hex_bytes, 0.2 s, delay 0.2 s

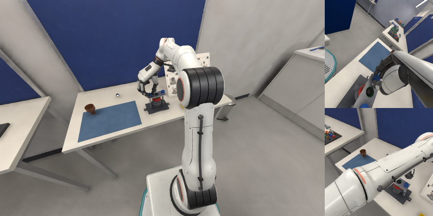R -87 446 573, -1 100 1, -91 0 -41, 16, tips 24 45 176, 34 83 177, 8 83 177, -14 61 80, -31 59 72. Camera 592, 0 72 70, 100 0 0

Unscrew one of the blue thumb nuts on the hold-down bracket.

800800800800800800D3F8047DC80480281D803801826800800800800800800800
